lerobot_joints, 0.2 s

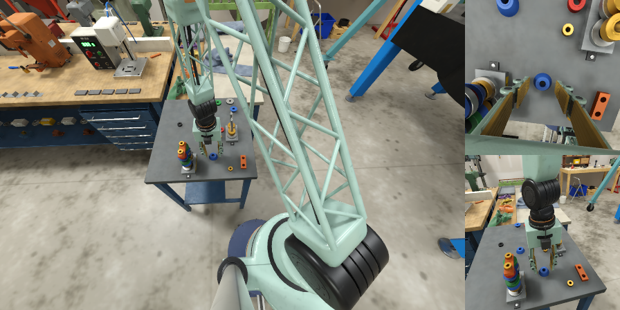R joints -31 43 131 0 5 31, 514 296 46, 0 0 -100, 0 -100 0, 66. Torso joints 260. Camera 48 206 793, 51 -3 -86, -5 -100 0
{"j1.pos": -31.4, "j2.pos": 43.5, "j3.pos": 131.4, "j4.pos": 0.2, "j5.pos": 5.1, "j6.pos": 31.4, "grip.pos": 38, "t1.pos": 259.7}

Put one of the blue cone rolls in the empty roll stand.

{"j1.pos": -31.4, "j2.pos": 44.8, "j3.pos": 131.5, "j4.pos": 0.1, "j5.pos": 3.4, "j6.pos": 31.4, "grip.pos": 38, "t1.pos": 259.8}
